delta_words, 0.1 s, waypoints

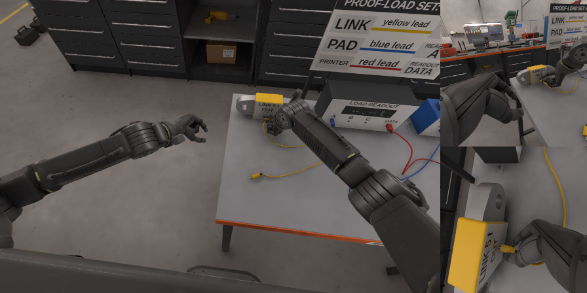R 175 597 532, -53 47 71, 57 82 -11, 4, tips 13 27 105, 13 50 106, 5 36 62, -8 34 56, -18 33 50. L -48 501 384, 63 78 6, -12 18 -98, 11, tips 12 -23 104, 12 -56 105, 6 -36 62, -8 -34 56, -18 -33 50. Base. Head 7 56. Camera 1487, 0 83 56, 100 0 0

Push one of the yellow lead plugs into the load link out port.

R right 0 close 4t502516494i503484493m500500497r500500497l500500498 L right 1 tipaway 0 open 1t500500500i501500500m499499500r500500500l500500500 B500501500 E499499
